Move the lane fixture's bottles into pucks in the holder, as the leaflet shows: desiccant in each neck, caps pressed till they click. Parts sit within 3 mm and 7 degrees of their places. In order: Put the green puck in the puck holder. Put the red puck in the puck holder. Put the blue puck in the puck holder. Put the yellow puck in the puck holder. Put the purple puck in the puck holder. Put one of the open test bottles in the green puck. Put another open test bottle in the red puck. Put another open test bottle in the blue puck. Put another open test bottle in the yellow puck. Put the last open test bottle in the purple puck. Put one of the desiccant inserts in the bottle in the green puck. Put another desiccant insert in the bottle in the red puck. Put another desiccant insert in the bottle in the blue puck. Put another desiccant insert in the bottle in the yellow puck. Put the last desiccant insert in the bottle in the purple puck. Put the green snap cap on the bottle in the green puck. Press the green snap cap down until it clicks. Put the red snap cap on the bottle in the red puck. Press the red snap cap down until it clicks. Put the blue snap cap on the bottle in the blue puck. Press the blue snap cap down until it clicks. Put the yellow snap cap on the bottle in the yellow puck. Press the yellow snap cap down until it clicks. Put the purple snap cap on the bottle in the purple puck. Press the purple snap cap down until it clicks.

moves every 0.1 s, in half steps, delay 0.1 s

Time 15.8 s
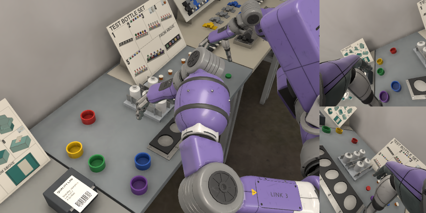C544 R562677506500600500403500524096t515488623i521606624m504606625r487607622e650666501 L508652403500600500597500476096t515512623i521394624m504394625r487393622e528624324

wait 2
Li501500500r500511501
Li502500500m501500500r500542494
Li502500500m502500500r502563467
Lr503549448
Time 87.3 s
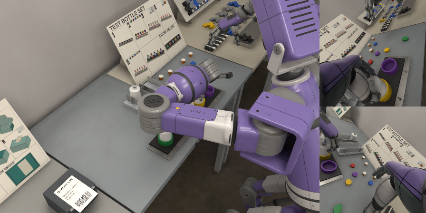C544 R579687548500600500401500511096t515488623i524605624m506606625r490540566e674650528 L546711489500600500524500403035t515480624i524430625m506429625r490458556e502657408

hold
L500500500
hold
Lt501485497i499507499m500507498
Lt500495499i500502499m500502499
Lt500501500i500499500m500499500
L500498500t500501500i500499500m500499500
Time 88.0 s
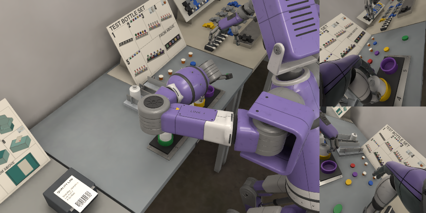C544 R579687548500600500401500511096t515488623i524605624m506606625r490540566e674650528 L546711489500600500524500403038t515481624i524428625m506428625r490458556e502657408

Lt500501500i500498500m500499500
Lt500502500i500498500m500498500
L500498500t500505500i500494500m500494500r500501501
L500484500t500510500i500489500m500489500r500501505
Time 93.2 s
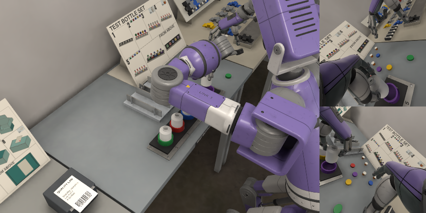C544 R580687548500600500401500511096t515488623i524605624m506606625r490540566e674650528 L558699505500600500533500405035t515479624i524429625m506430625r489457556e512647428

L504522500
L500506500
hold
hold
L498508499
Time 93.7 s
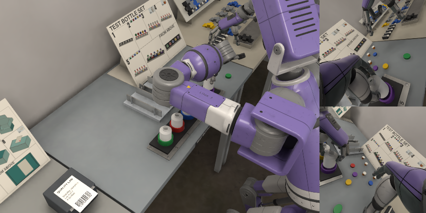C544 R579687548500600500401500511096t515488623i524605624m506606625r490540566e674650528 L558702505500600500533500405035t515479624i524429625m506430625r489457556e512649428

L497518501
L499532502
L500538500
L500532500
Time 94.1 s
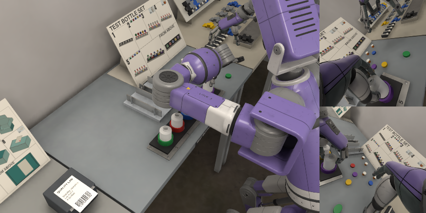C544 R579687548500600500401500511096t515488623i524605624m506606625r490540566e674650528 L558708505500600500532500405035t515479624i524429625m506430625r489457556e512652429

L500522500
L500510500
hold
hold
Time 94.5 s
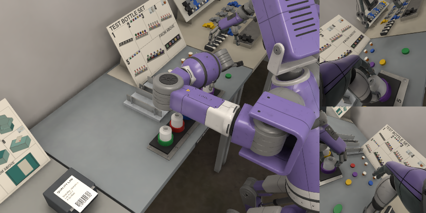C544 R579687548500600500401500511096t515488623i524605624m506606625r490540566e674650528 L558711505500600500532500405035t515479624i524429625m506430625r489457556e512654429

R492506508t500505501i500491501m500494500 Lt500490498i499506499m500504499
R481514518t500511501i500486501m500489500 L500500500t499500500i500501500m500501500
R466526533t500511501i500487500m500488500 Lt500501500i500499500m500499500
R452536545t500513500i500489500m500488500 Lt500501500i500498500m500498500
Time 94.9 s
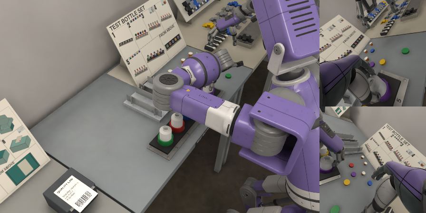C544 R576690552500600500401500511081t515498624i524592625m506596625r490540566e670653531 L558711505500600500532500405038t514482624i524428626m506429625r489457556e512654429

R442542554t500512500i500488500m500488500 Lt501501500i500498500m500498500
R437546560499500502500t500512500i500488500m500488500 L500496500t501501500i500497500m500497500
R437546560t500512500i500494500m500488500 L500484500t501508500i500492500m500491500r500501504
R436548562t500509500i500495500m500495500 L497470497t500512500i500487500m500486500r501502506
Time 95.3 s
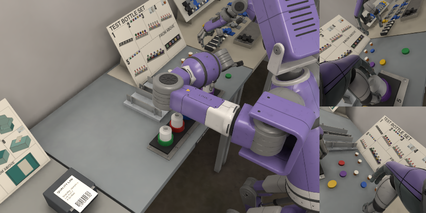C544 R563699564500600499401500511052t515513624i524578625m506581625r490540566e654663536 L558710505500600500532500405046t515484624i524423626m506424625r489457557e512653429

R437546560t500503500m500495500e420528514 L484454482t500516500i500484500m500483500r501502507
R439548556t500502500 L466448462500498500500i500488500m500487500r500501505
R445552553t500508499i500496499m500494499r500500499 L450456439500496500500r500501504
R455556544t500501500i500499500m500499500r500500501 L436470425500494500500
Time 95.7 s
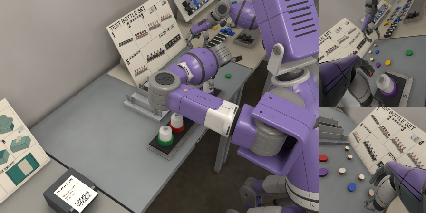C544 R550710576500600499401500511041t515519624i524575625m506575625r490540566e637669538 L552700498500600500534500406078t515500624i524407626m506406625r490460565e507648420

R470548529t500499500i500501500r500500501 L431480418500494500500
R487532514 L431488418500492500500e467484394
R498516506t500499500 L431490416498492499500e474488389
R499504502 L432492419498492499500
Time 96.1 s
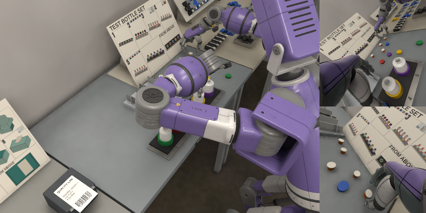C544 R546717580500600499401500511042t515518624i524575625m506575625r490540567e630672537 L537697480500600501539501408079t515501624i524406626m506406625r490460566e499645397

L431494418497490501500
L428492415497488501500
L429490417500490500500
L429490417500490500500
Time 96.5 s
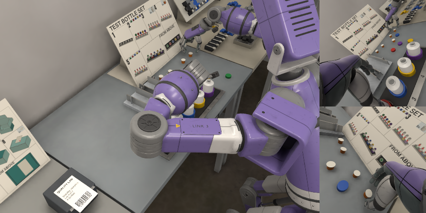C544 R546718580500600500401500511042t515518624i524576625m506575625r490540567e630672537 L522695462500600501546501411079t515501624i524406626m506406625r490460566e499646372

L430492415498490499500
L431492418498488499500e535500398
L429492417499488502500
L431492418499490502500
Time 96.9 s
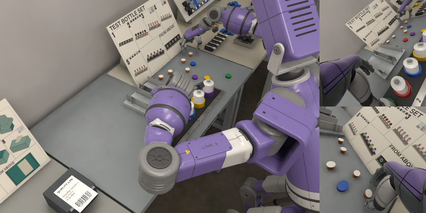C544 R546717580499600500401499511042t515518624i524576625m506575625r490540567e630672537 L507693444500600501553501415079t515501624i524406626m506406625r490460566e507647348

L430492415498490499500
L430490415498490499500
L431492418500492500500
L432492421500492500500
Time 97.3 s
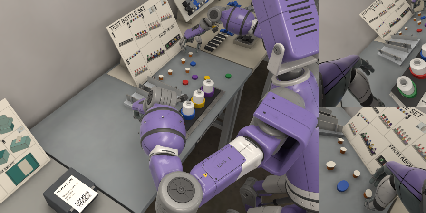C544 R546718580499600500401500511042t515518624i524576625m506575625r490540567e630672537 L492691426500600500558500419079t515501624i524406626m506406625r490460566e518650332

L432492421499492502500
L436492425499494502500
L454494445
L471496466498498499500
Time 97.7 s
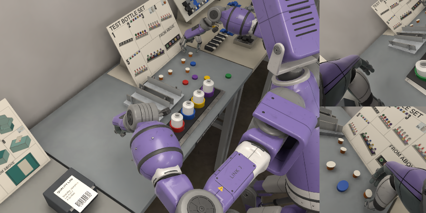C544 R546717580499600500401500511042t515518624i524576625m506575625r490540567e630672537 L479689411500600501562501421079t515501624i524406626m506406625r490460566e525651324

L485498485
L495500496
hold
hold
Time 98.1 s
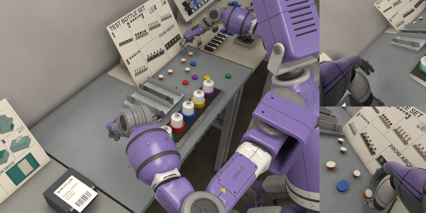C544 R546718580500600500401500511042t515518624i524576625m506575625r490540567e630672537 L477689409500600500562500422079t515501624i524406626m506406625r490460566e526651324

L500500500
hold
R500510500t500505500i500495500m500494500
R500528500501500498500t500511500i500489500m500489500
R500532500t500512500i500489500m500488500
Rt500511500i500488500m500488500
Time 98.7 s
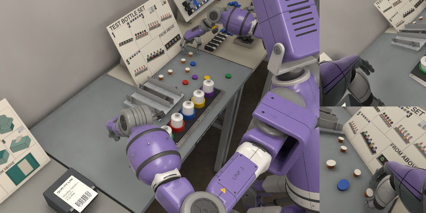C544 R546721580500600500401500511027t515525624i524568625m506567626r490540567e630673537 L477689409500600500562500422079t515501624i524406626m506406625r490460566e526651324

R500502500t500509500i500495500m500495500
Rt500503500i500495500m500495500
Rt500500499i500499499m500498499r500500499
Rt500504498i499496499m500496498r500500498
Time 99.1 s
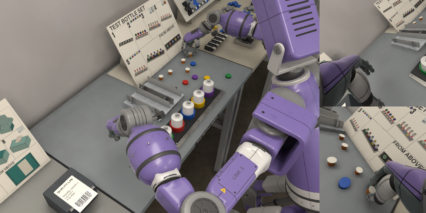C544 R546722580500600500401500511012t515532625i524560626m506559626r490540567e630673537 L477689409500600500562500422079t515501624i524406626m506406625r490460566e526651324

R500494500t501508498m500496498r500500497
R499484497t501508498r500500497
R494468482t501508498i500496499r500500497
R489456459m500496499r500500497
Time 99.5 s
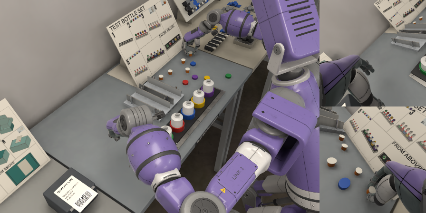C544 R546720579500600500401500511011t515533624i524560625m506559625r490540563e631672537 L477689409500600500562500422079t515501624i524406626m506406625r490460566e526651324

R484454435r500500497
R479462413i499496499r500500497
R475472400500498500500
R472480397m500496498r500501497e508494501
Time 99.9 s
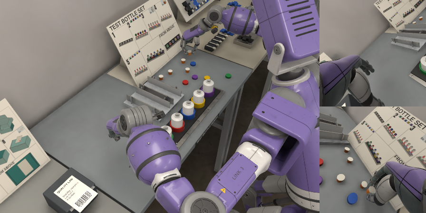C544 R542711564500600501401500511010t515533624i524559625m506558626r490540559e635671538 L477689409500600500562500422079t515501624i524406626m506406625r490460566e526651324

R472482397498498499500
R473484395
R474484393497498501500r500501499
R472484397499496502500
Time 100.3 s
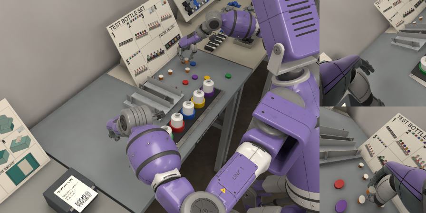C544 R536707541500600501400500510010t515533624i524559625m507558625r490541557e633671538 L477689409500600500562500422079t515501624i524406626m506406625r490460566e526651324

R473482395
R473482395498498499500e455502498
R472484392498498499500
R473484395
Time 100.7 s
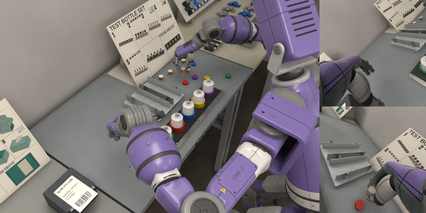C544 R531704519500600500400500508010t515533624i524559625m507558625r490542556e624672537 L477689409500600500562500422079t515501624i524406626m506406625r490460566e526651324

R474484398500496500500
R473482395
R471484394
R473484395498498499500e419496472
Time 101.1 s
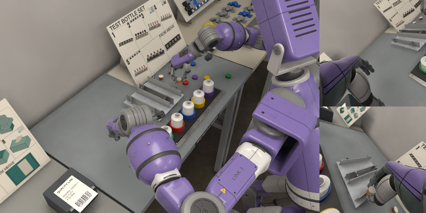C544 R525700496500600500400500506010t515533624i524559625m507558625r490542556e608674533 L477689409500600500562500422079t515501624i524406626m506406625r490460566e526651324

R475484396
R473482395500496500500
R473484395
R472484397
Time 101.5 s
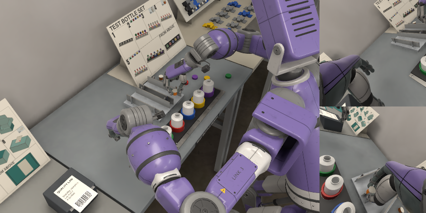C544 R519697474500600500400500504010t515533624i524559625m507558625r490542556e590672524 L477689409500600500562500422079t515501624i524406626m506406625r490460566e526651324

R473484395500498500500
R473486395e424482435
R474496398
R477512407499498502500
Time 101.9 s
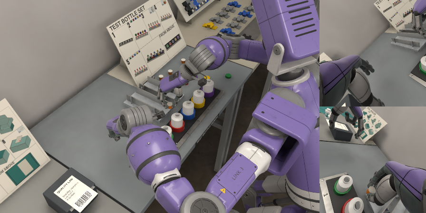C544 R514694451501600500400501503010t515533624i524559625m507558625r490542556e574670510 L477689409500600500562500422079t515501624i524406626m506406625r490460566e526651324

R482524429
R491530459
R496524485
R499512497
